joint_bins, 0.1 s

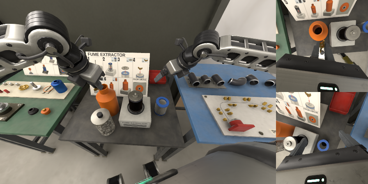R joints 89 77 -85 129 -107 69 44, 431 -269 240, 49 13 -86, 20 -98 -3, 108. L joints 90 31 -78 115 -101 91 44, 424 51 270, 30 -14 -94, -61 -79 -8, 17. Torso joints 408. Base. Head -17 47. Camera 116 -24 522, 65 -21 -73, -30 -95 0

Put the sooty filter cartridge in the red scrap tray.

126 126 129 130 130 123 119 251 127 130 128 129 128 127 127 0 128 128 128 128 128 128
